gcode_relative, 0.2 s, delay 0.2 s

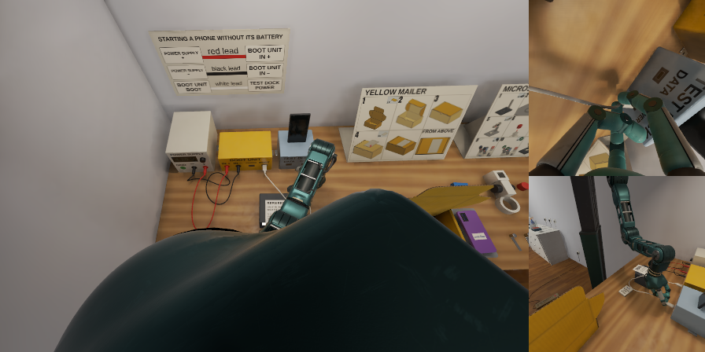R 278 -446 42, 38 -32 -87, 67 -55 50, 17, tips 0 29 106, 9 5 153, -9 5 153. Base. Head -42 62. Camera 77 -42 814, 35 -31 -88, -67 -74 0

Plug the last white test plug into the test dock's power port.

G91 G1 X2.6 Y-1.2 Z-0.2 A0.0 B0.0 C0.0 S16.1
M100 (thumb) 0.0 0.1 0.9
